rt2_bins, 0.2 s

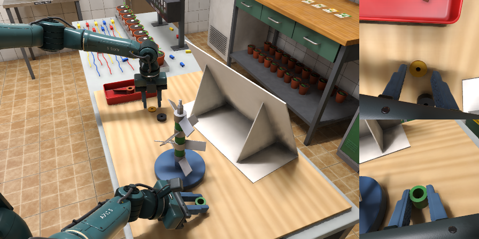R 607 63 32, 81 30 -50, 34 -94 0, 25. L 480 496 40, 0 0 -100, 100 9 0, 42. Camera 525 -356 656, 5 77 -63, 100 -6 0

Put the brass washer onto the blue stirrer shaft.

0 128 128 128 128 128 128 254 129 128 123 128 128 128 158
